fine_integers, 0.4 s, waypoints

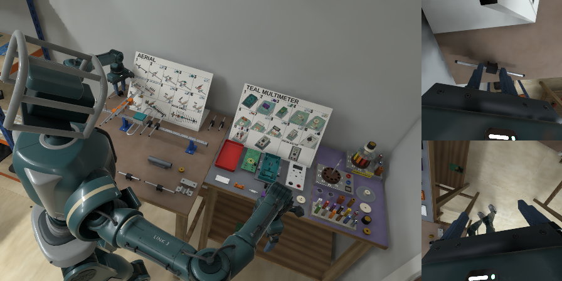R 459 -440 182, 0 0 -100, -39 -92 0, 110. L 446 656 36, 0 0 -100, -96 -28 0, 36. Base. Camera -29 -664 1056, 48 52 -71, 80 -58 11
45921,-43992,18202,-30779,6184,63,11000,44629,65611,3583,-25098,18872,-54,3561,0,0,0

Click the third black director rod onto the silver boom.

45925,-43985,18199,-30780,6184,64,11000,44694,65693,3557,-25088,18874,-59,1161,5,5,-2
